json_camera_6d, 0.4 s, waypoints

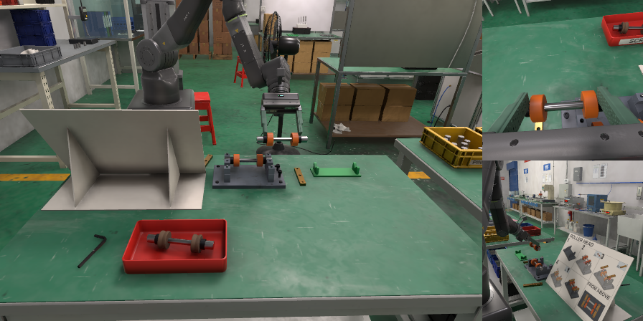R 122 -88 911, 2 91 -42, -100 0 -4, 92. Base. Camera 504, 2 -89 -46
{"arm": {"position": [0.122, -0.088, 0.911], "rotation": [0.038, -0.423, -0.905, -0.999, 0.004, -0.044], "gripper": 0.092}, "base": [0.000, 0.000, 0.000]}

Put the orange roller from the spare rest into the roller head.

{"arm": {"position": [0.035, -0.053, 0.908], "rotation": [0.037, -0.403, -0.914, -0.999, 0.000, -0.041], "gripper": 0.082}, "base": [0.000, 0.000, 0.000]}
